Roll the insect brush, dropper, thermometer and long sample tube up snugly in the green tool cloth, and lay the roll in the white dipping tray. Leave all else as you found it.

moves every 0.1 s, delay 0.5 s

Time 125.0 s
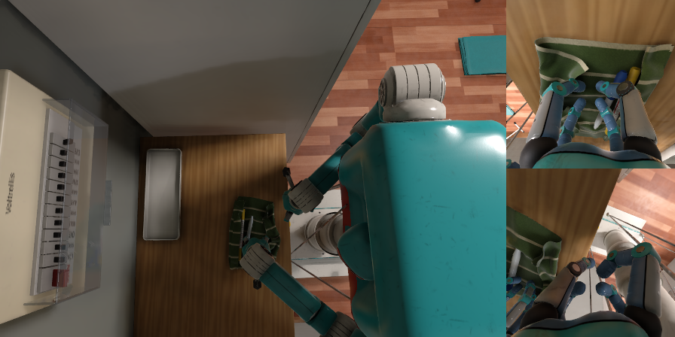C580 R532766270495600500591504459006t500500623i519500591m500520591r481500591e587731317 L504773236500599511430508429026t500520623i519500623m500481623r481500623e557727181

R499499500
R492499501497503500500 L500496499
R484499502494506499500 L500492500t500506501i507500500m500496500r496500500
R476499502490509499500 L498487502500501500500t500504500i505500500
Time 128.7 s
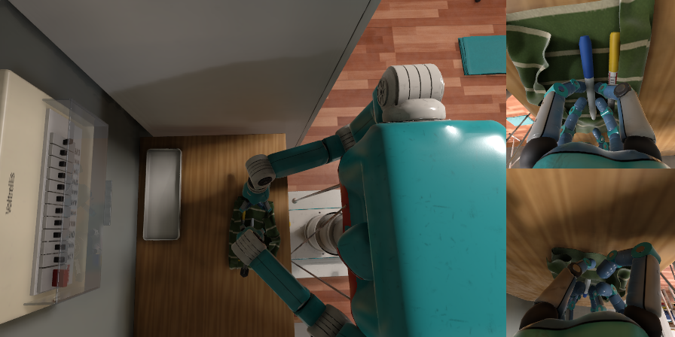C580 R502775271492594467572482433005t500501623i519500591m500520591r481500591e575731310 L500773243502600509417507445020t500516623i517500623m500483623r481500624e549723186

Li488500494
Lm500510495r511500495
hold
hold
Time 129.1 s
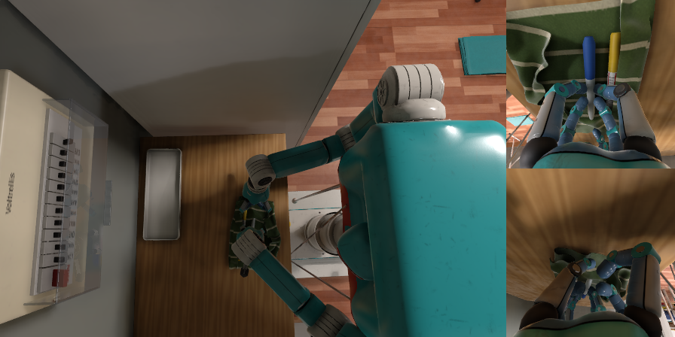C580 R502775271492594467572482433005t500501623i519500591m500520591r481500591e575731310 L500773243502600509417507445014t500514622i515500622m500486621r485500622e549723186

Rt500496502
hold
hold
L500498497
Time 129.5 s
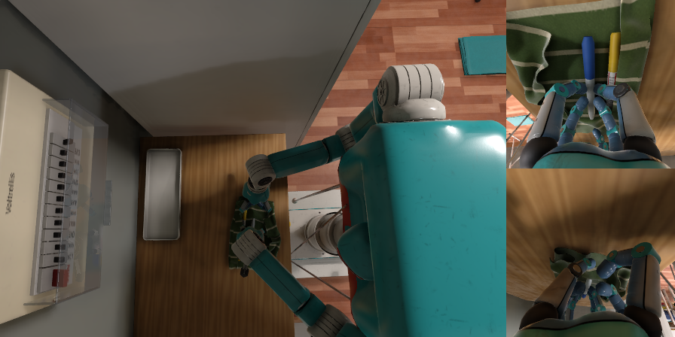C580 R502775271492594467572482433005t500501623i519500591m500520591r481500591e575731310 L500773243502600509417507445014t500514622i515500622m500486621r485500622e549723186

Rt500496502 L499498494
L499498492
L499498491
Rt500495502 L498498490
L498497489
L498496489
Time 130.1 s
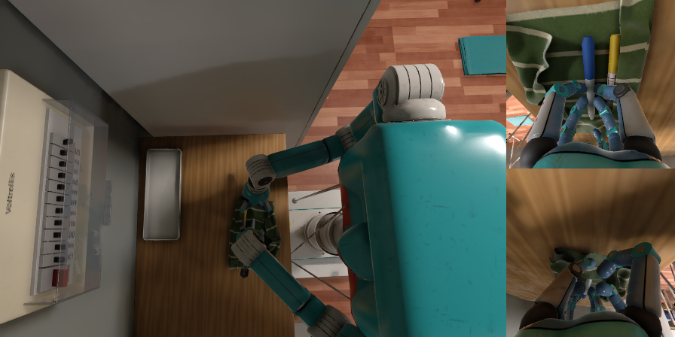C580 R502775271492594467572482433005t500501623i519500591m500520591r481500591e575731310 L500773242502600509417507445014t500514622i515500622m500486621r485500622e549723186

L498496490t500492496i488501494r510501495
L499494493i488501494r510501495
Rt500496503 L499491496i488501494r510501495
L499490498i488502494r510502495
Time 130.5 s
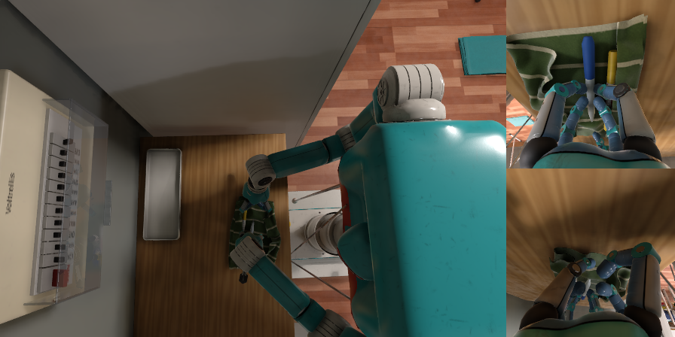C580 R502775271492594467572482433006t500500623i519500591m500520591r481500591e575731310 L499773238502600509417507445014t500514622i515500622m500486621r485500622e549724183

L500492499i488502494r510502495
L500495500i488502494r510502495
Li488502494r510502495
Li488502494r510502495
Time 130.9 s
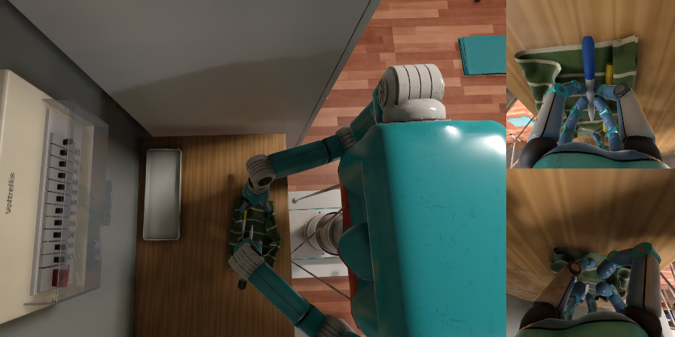C580 R502775271492594467572482433006t500500623i519500591m500520591r481500591e575731310 L498771234502600509417507445014t500514622i515500622m500486621r485500622e549724180

Li488502494r510502495
Rt500495503 L500499500500500501500i488502494r510502495
R501497501 L501498502501499504500i488502494m501510496r510502495
R502494501 L501498505501499507500i487502494m501510496r510502495
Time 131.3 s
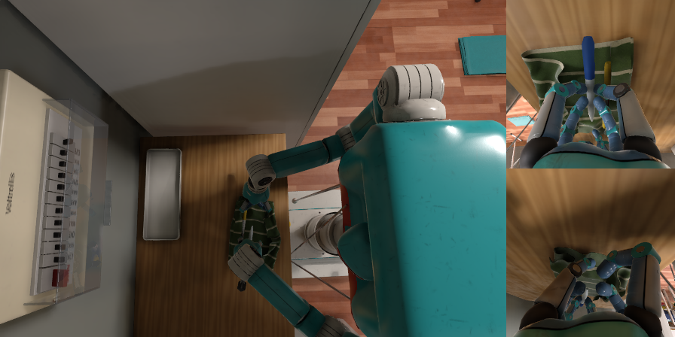C580 R502775271492594467572482433006t500501623i519500591m500520591r481500591e575731310 L498769234502600509417507445014t500514622i515500622m500486621r485500622e548724180

R502489502t500495502 L502498508501499510500i487502494m501510495r510502495
R502485503t500500499e501499498 L502499510502498513500i488502494m501510495r510502495
R501484504t500503498e501499498 L502499511502498514500t500492495i488502493m501510494r510502495
R501484503t500504498 L502499511502498514500i488502493m501510494r510502495
R501487503 L501499510503498513500t500492496i488502494m501510495r510502496e516506500
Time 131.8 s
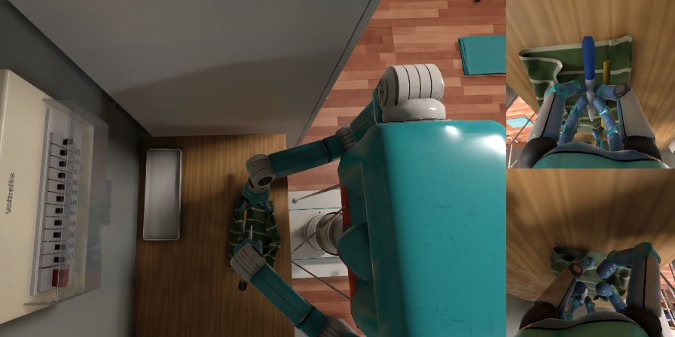C580 R503774271492594467572482433008t500498625i519500591m500520591r481500591e575731310 L498769235498599510417504444014t500514622i515500622m500486622r485500622e549724180

R501490502t500502499 L500500509502498512500i488502494m501510495r510502495
R501493501 L500503508501499509500i488502494m501510495r509503495
L499506507501499506500i488503494m501510495r509503495
L499506504501499504500i488503494m501510495r509503495
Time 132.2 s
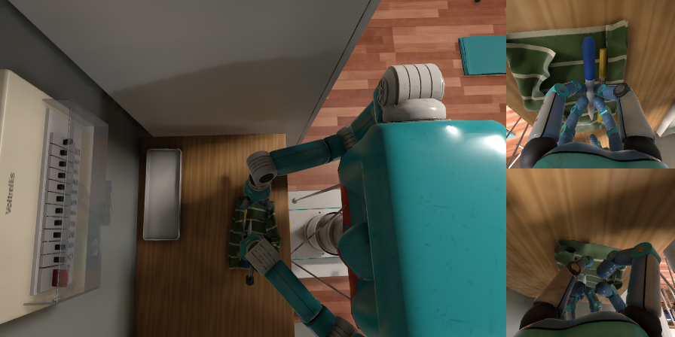C580 R503769273492594467572482433009t500498624i519500591m500520591r481500591e576731310 L498769239479597512419490442014t500514622i515500622m500486622r485500622e555726178

L499503503t500494497i491502496m501507497r507502497
L500501501500500501500t500498499i497501499m500503499r502501499
L500498501t500501500i501500500m500499500r499500500
L500496500t500502500i502500500m500498500r498500500
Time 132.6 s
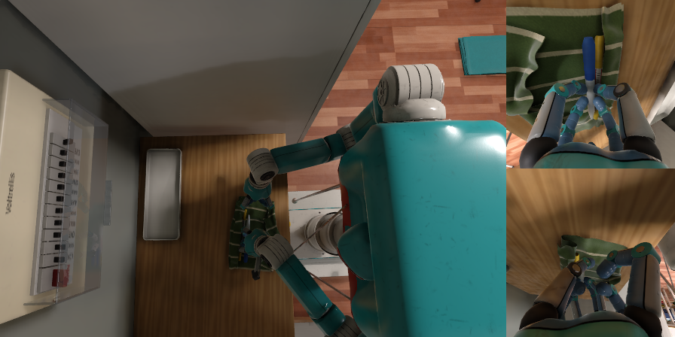C580 R504765273492594467572482433006t500500623i519500591m500520591r481500591e575731310 L498770243464592514423479440014t500514622i515500622m500486622r485500622e560728178

L501495500t500503500i503500500m500496500r496500500
L502493500t500504499i503500499m500495500r495500500
L505490499t500504500i504500500m500495501
L508484496t500508501i507500501m500491501r492500501
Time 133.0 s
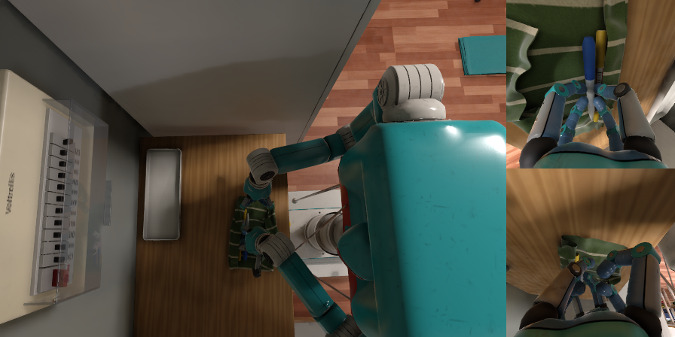C580 R503765273492594467572482433006t500500623i519500591m500520591r481500591e575731310 L497772244462591515424477440015t500515622i516500622m500486622r485500622e561728179

L509481493
L506486494i505500501m500494501r494500501
hold
Lt500501500
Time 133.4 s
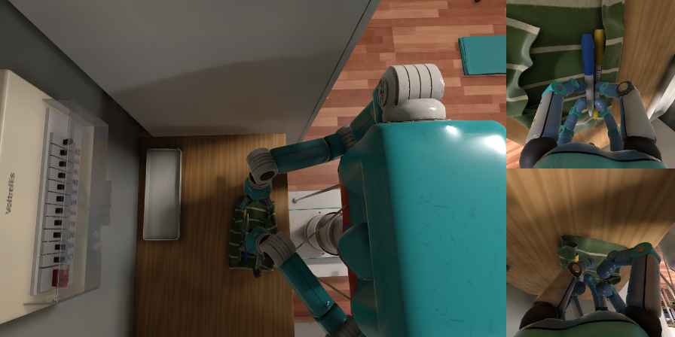C580 R503766273492594467572482433006t500500623i519500591m500520591r481500591e575731310 L498770244461591515424477440023t500519622i519500622m500482622r481500622e561728179

Li501500500m500499500
hold
hold
R500499497501498500500 L503497498499499497500t500508500i509500500m500491500r492500500
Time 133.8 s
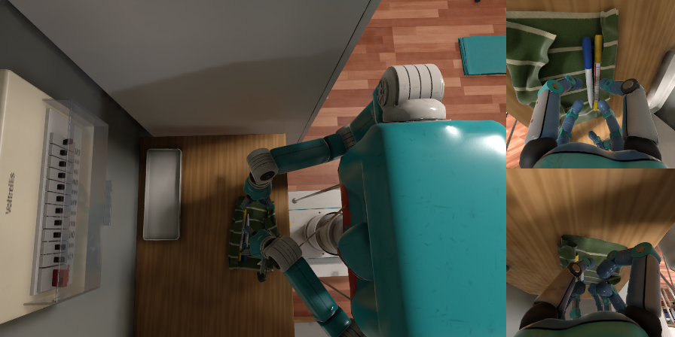C580 R504765273492594467572482433006t500500623i519500591m500520591r481500591e575731310 L501765242461591515424477440037t500526623i525500623m500475623r475500623e562729177

R501499494502495500500 L505497496498498493500t500517500i517500500m500483500r483500500
R501499491502493500500 L508497493498498488500t500519500i519500500m500481500r481500500
R502499488503491500500 L510497489497497485500
R502499487503490500500 L511496488496496484500
R501499487503490500500 L511496489496496484500e495498511
R501500487504491500500 L512497489496497484500e496497511
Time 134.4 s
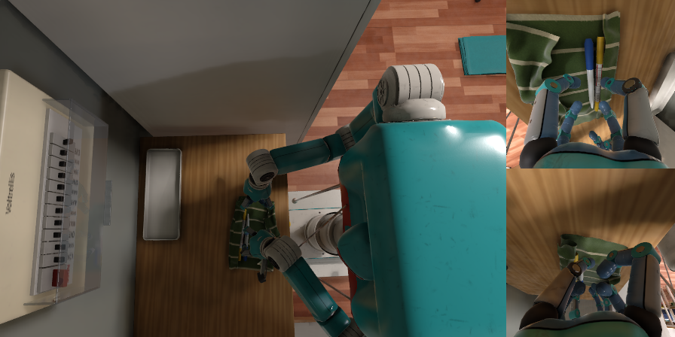C580 R503766272493594467573483434006t500500623i519500591m500520591r481500591e575731310 L501764241464592513424479439047t500531623i530500623m500470623r470500623e562729177

R501499487504491500500 L512497490496497484500
R502499489503492500500 L510497491497498487500
R501499492502494500500 L508497493497498490500
R501499496 L505497496498499494500
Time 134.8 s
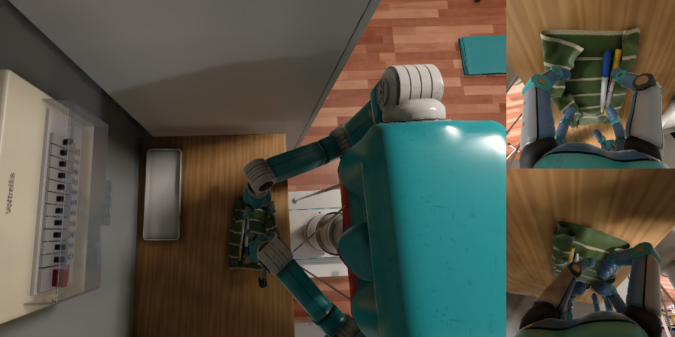C580 R504766267497596471582485444006t500500623i519500591m500520591r481500591e571731310 L506764237484599507424493436079t500546623i546500623m500454623r454500623e560728179

L502498499
L500499500500500500500
L500499500
R500499499499501500500 Lt500499500i498500500m500502500r502500500
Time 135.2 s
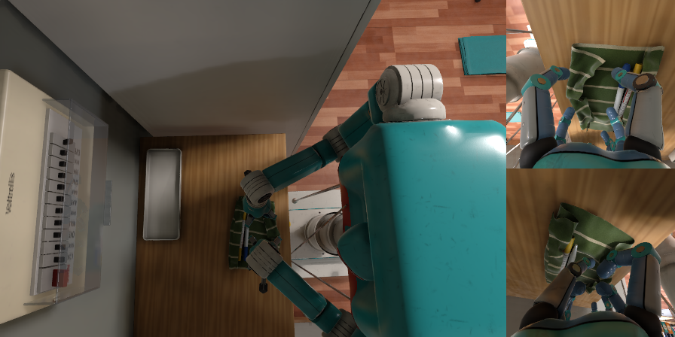C580 R504766263501597476588488454006t500500623i519500591m500520591r481500591e567730309 L510763232505600502426505433080t500547623i546500623m500454623r454500623e559727183

R500502496495504499500 L499503499500501500500i499500500m500501500r501500500
R500506493492508497500 L497509498
R501510491489510496500e513501489 L496513498500502500500
R501511490488511496500 L497515499500502500500
R502510494493507498500 L499513500
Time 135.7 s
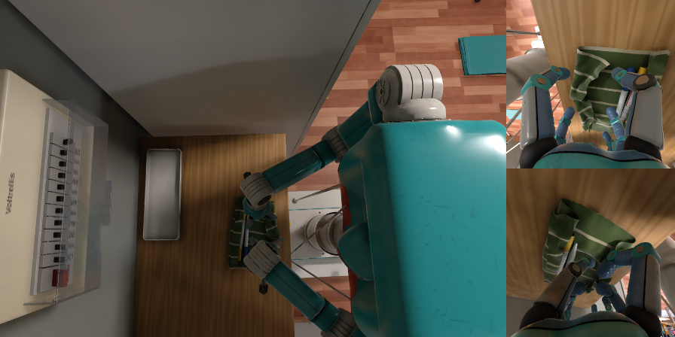C580 R504767262501597476589488455006t500500623i519500591m500520591r481500591e566730309 L511763232509600501426507433080t500547623i546500623m500454623r454500623e558727183

R502508498498503500500 L501509500500501501500
R505505501 L506505500
R508502502500500500500 L511502500
R510499502 L514500500
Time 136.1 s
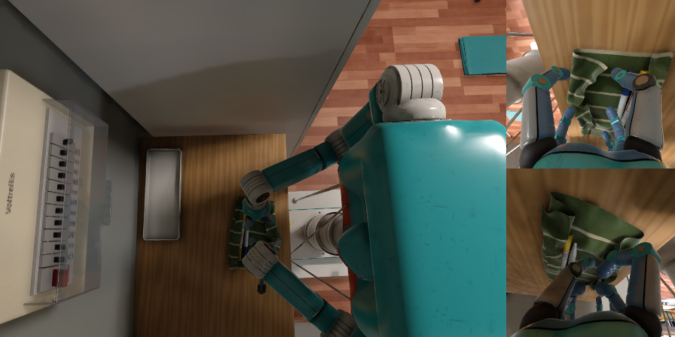C580 R504769259502594466583480448006t500500623i519500591m500520591r481500591e569730306 L510767231509600500425507434078t500546623i546500623m500454623r454500623e557727183

R512499502 L516499500
R512499502 L516498500
R512498502 L516498501
R512498502 L516497501
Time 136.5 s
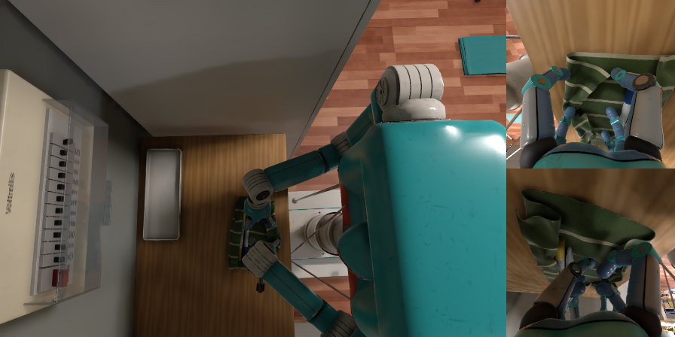C580 R505774257501591459579475444006t500500623i519500591m500520591r481500591e572731305 L511772231509600500424507435078t500546623i546500623m500454623r454500623e558727182

R512497503 L516496500
R513496504 L515496499e513502500
R513496504 L515495499
R514497504e514499501 L515494500
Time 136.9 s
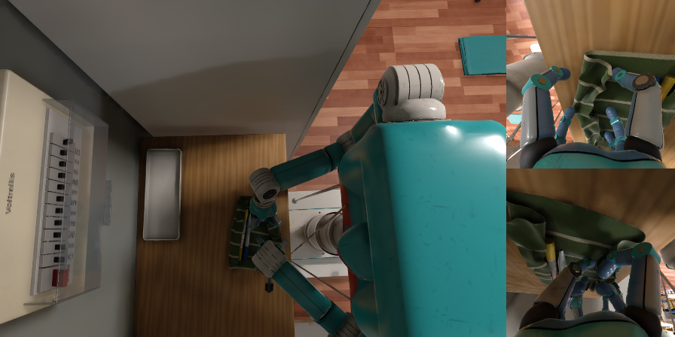C580 R510774258501591459579475444006t500500623i519500591m500520591r481500591e577731306 L517772231508600500424506435078t500546623i546500623m500454623r454500623e563729180

R514497504e514499501 L515496499
R514498504e515499502 L515498498
R515499505 L516500499
R516500505 L516501500
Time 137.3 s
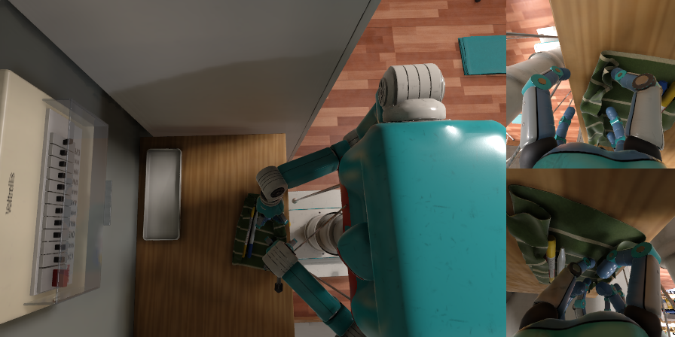C580 R515773259501591459579475444006t500500623i519500591m500520591r481500591e582731307 L524771231508600500424506435078t500546623i546500623m500454623r454500623e568730179

R516500505 L516502500
R515501505 L516502500
R514501505 L516502499
R514498504 L514499499
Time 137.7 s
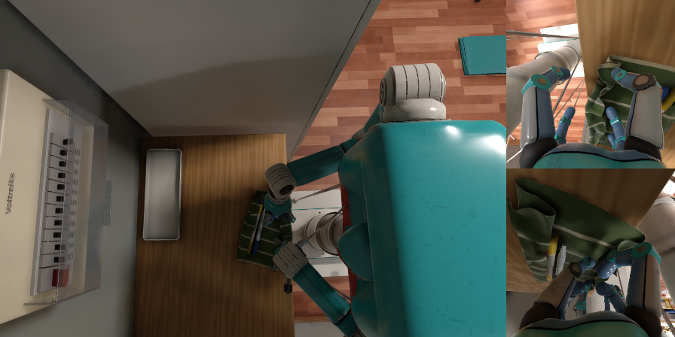C580 R521773261501591459579475444006t500500623i519500591m500520591r481500591e588730308 L530770230508600500424506435078t500546623i546500623m500454623r454500623e574731178

R512493503 L512493500
R506485503e507498498 L507485500
R501479502 L501478501e494500501
R499479501 L497478505501500501500e462498482
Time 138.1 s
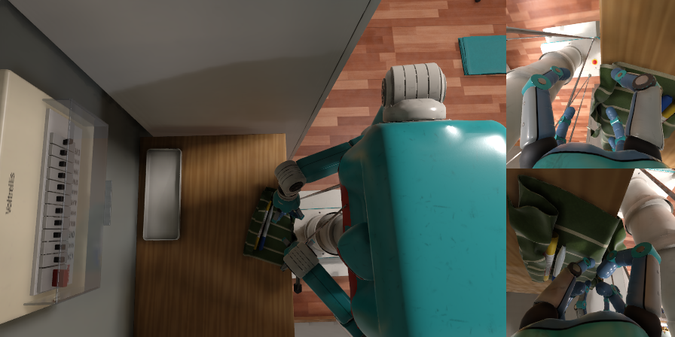C580 R528774263501591460579475444006t500500623i519500591m500520591r481500591e595730311 L537771230508600500424506435078t500546623i546500623m500454623r454500623e579731176

R500483501 L499483501500500500500e434492462
R500490500 L500492495499500498500e449490469
R500496500 L501497496e480494488
hold
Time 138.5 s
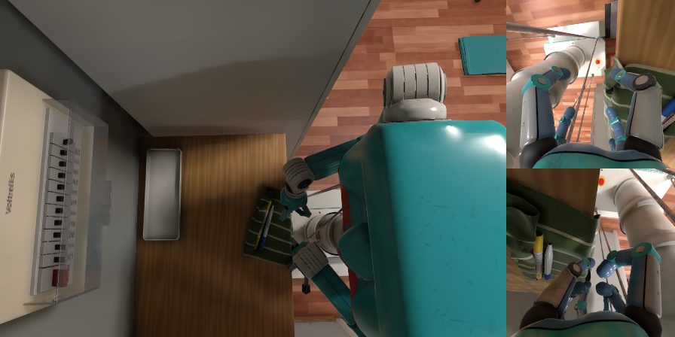C580 R532771264501591459579475444006t500500623i519500591m500520591r481500591e599728312 L542769230508600500424506435078t500546623i546500623m500454623r454500623e582731175

hold
hold
hold
R500499500 L499498500
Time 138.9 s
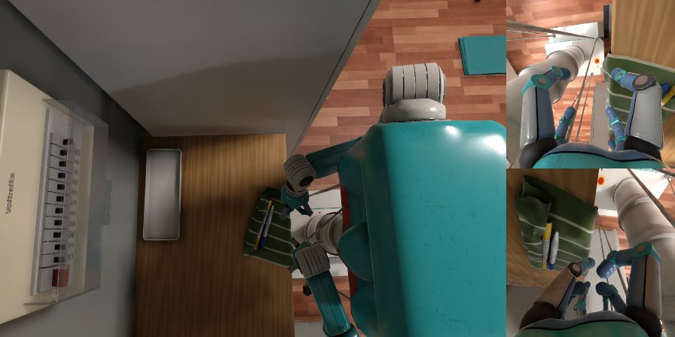C580 R532765265501591460579475444006t500500623i519500591m500520591r481500591e599729311 L541763230508600500424506435078t500546623i546500623m500454623r454500623e563729165

R499499500 L499499500
hold
hold
hold
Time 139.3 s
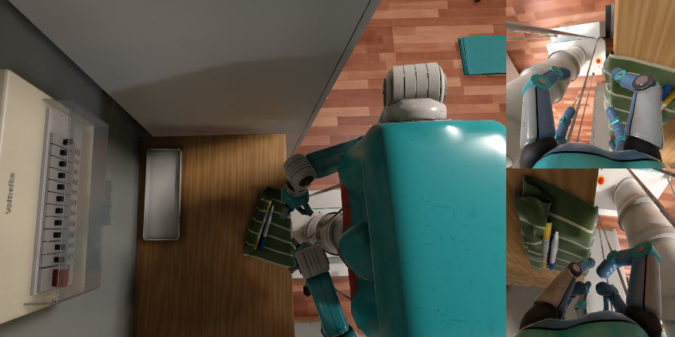C580 R532765265501591459579475444006t500500623i519500591m500520591r481500591e599728311 L542763230509600500424507435078t500546623i546500623m500454623r454500623e562728165

hold
hold
hold
hold
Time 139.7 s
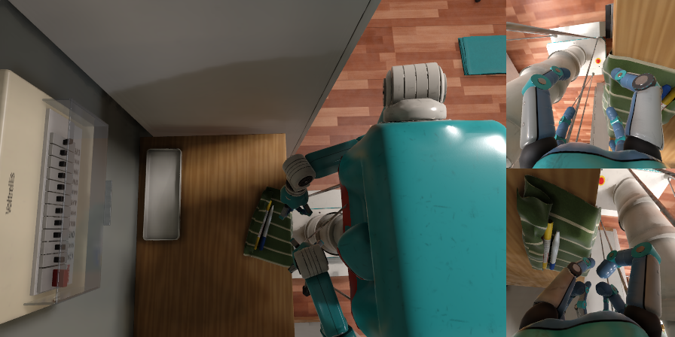C580 R532765265501591459579475444006t500500623i519500591m500520591r481500591e598729311 L541763230509600500424507435078t500546623i546500623m500454623r454500623e562728165

hold
hold
hold
hold
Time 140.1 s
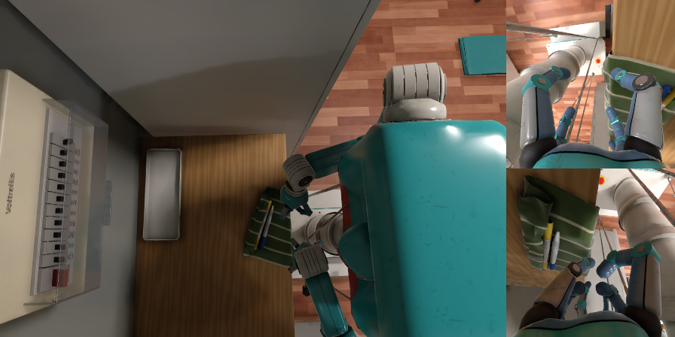C580 R532765265501591459579475444006t500500623i519500591m500520591r481500591e598729311 L541763230509600500424507435078t500546623i546500623m500454623r454500623e562728165

hold
L500498500
L497498501
L487497502502502501500e499501505
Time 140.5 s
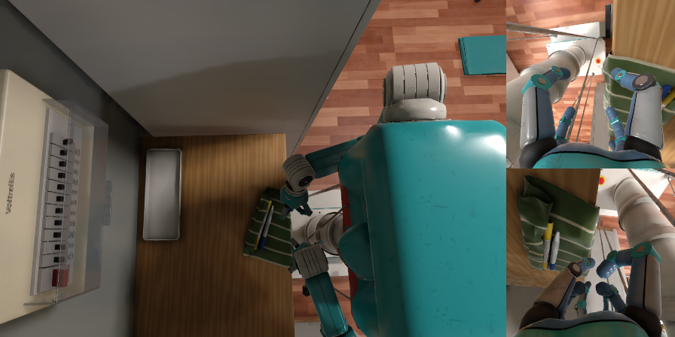C580 R532765265501591459579475444006t500500623i519500591m500520591r481500591e598729311 L541763230509600500424507435078t500546623i546500623m500454623r454500623e562728165

L475497503504505502500e501501509
L465497502505507503500e501501513
L458497500505508503500e500501516
L458498496505508503500e500501516
L462499493505508503500e500500514
L469500492504507503500e501500512
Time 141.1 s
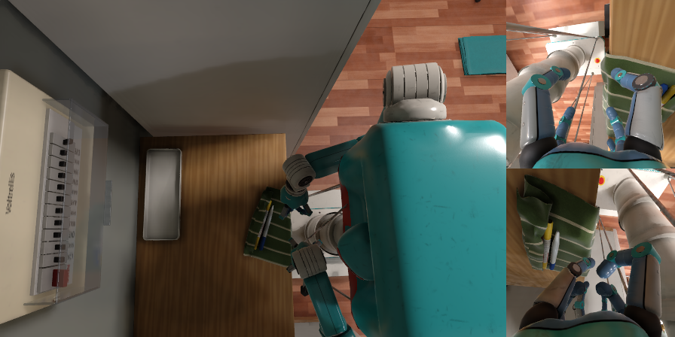C580 R532765265501591459579475444006t500500623i519500591m500520591r481500591e598729311 L539762230508600501423507436078t500546623i546500623m500454623r454500623e562729165

L480500493503505502500e501500509
L490500496e501500505
hold
L500498500
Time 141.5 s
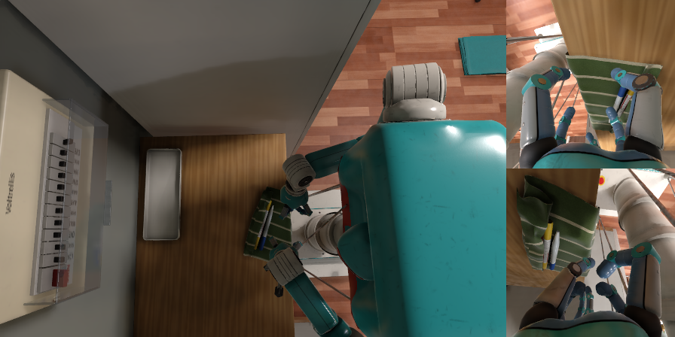C580 R532765265501591459579475444006t500500623i519500591m500520591r481500591e598729311 L522762230506600508416509446078t500546623i546500623m500454623r454500623e562729172

hold
hold
L500498500500501500500
hold
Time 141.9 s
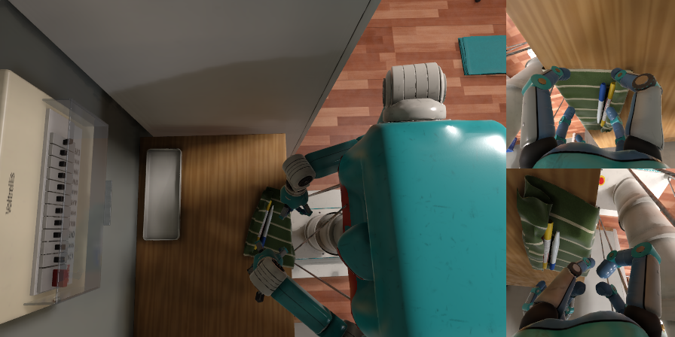C580 R532765265501591459579475444006t500500623i519500591m500520591r481500591e598729311 L512763228504599512413509452078t500546623i546500623m500454623r454500623e562729176

R500498500500501499500
R498499502503505498500e497501500
R495501506506512496500e493502501
R492501510509518495500e490503501
R489501512512523494500e487503500
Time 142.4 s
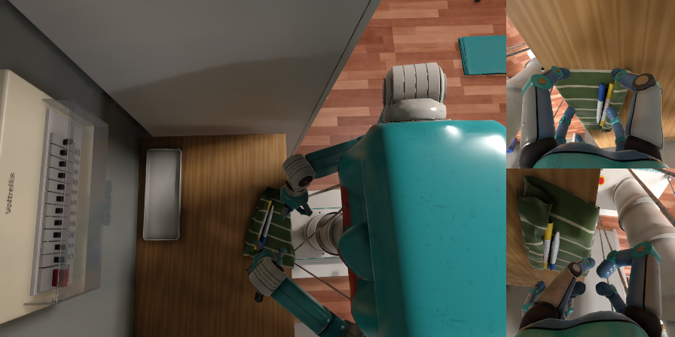C580 R532765265501591459579475444006t500500623i519500591m500520591r481500591e598729311 L512762228504599512412509453078t500546623i546500623m500454623r454500623e562729176

R487500513513527495500e485503499
R487498513512528496500e485502499
R489497512511525498500e487502500
R491497509509520499500e490501500
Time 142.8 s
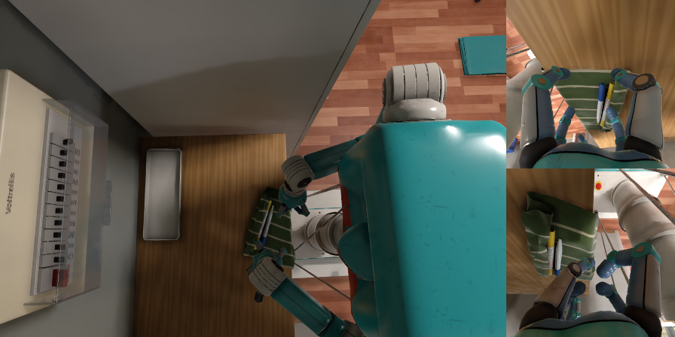C580 R530765267500594465571475434006t500500623i519500591m500520591r481500591e597729311 L512762228504599512412509453078t500546623i546500623m500454623r454500623e562729176

R494498506506514500500e493501500 L501499500
R497498503
hold
R500498500500500500500
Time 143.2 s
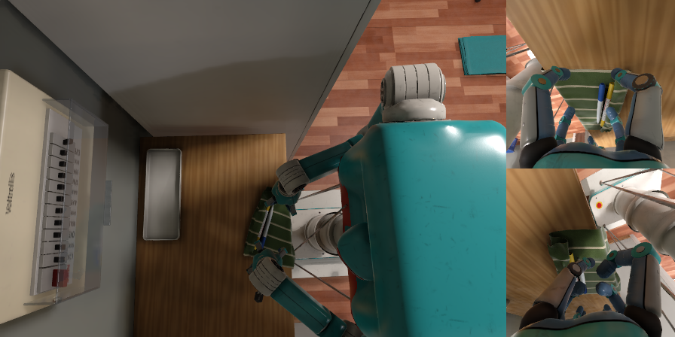C580 R525766273497598483538485409006t500500623i519500591m500520591r481500591e591730311 L512762228504599512412509453078t500546623i546500623m500454623r454500623e562729176

hold
hold
hold
R501498500
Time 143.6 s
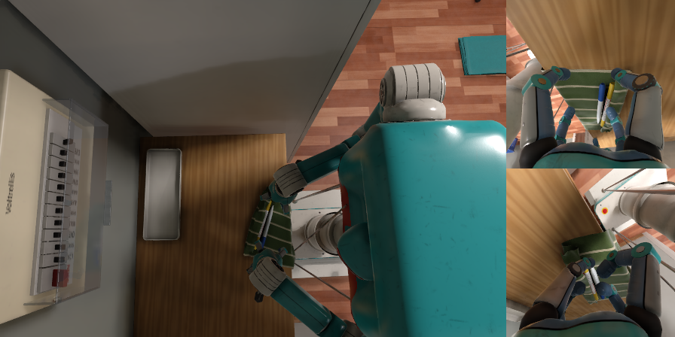C580 R523765275495599491522492403006t500500623i519500591m500520591r481500591e588731311 L512762228504599512412509453078t500546623i546500623m500454623r454500623e562729176

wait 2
R500502501 L500503500t500498500i498500500m500502500r502500500
R500506501 L499508501t500495500i495500500m500505500r505500500
R499507501 L500510501t500495500r505500500
R499507501 L500509500t500495500i495500500m500505500r505500500
R499507501 L500509499t500495500i495500500m500505500r505500500
R499508501 L499509500t500495500i495500500m500505500r505500500
R499507501 L500509500t500495500i495500500m500505500r505500500
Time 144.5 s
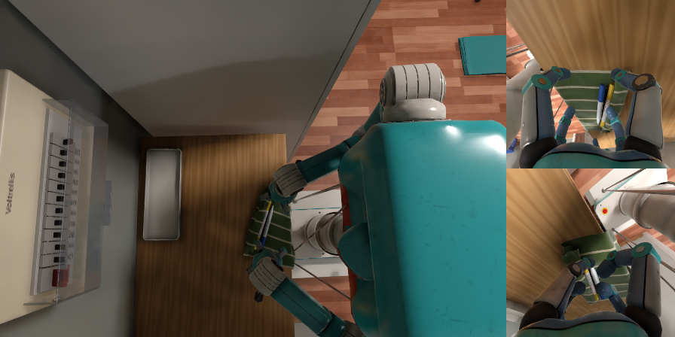C580 R523766275495599491522492403006t500500623i519500591m500520591r481500591e588731311 L512764228504599512412509453076t500545623i545500623m500455623r455500623e562729175

R500506501 L500508500t500495500i495500500m500505500r505500500
R500506500 L500507500t500495500i495500500m500505500r505500500
R501506500 L500506501t500495500i495500500m500505500r505500500
R500504500 L501507500t500495500i495500500m500505500
